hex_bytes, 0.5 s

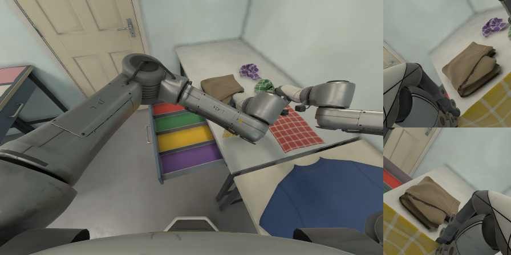R 369 457 481, -5 98 20, -33 -21 92, 0, tips 17 40 135, 24 53 135, 7 59 136, -11 51 131. L 195 457 437, -6 98 20, 14 21 -97, 0, tips 18 -45 134, 27 -55 136, 6 -54 135, -11 -51 132. Base. Head 0 52. Camera 1471, 0 79 62, 100 0 0

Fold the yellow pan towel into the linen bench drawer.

8DC8EE78776A7ED803FFF8008008008008008008008008008008008006EA74878F88E7F8801FFF800800800800800800800800800800800800800800800800800
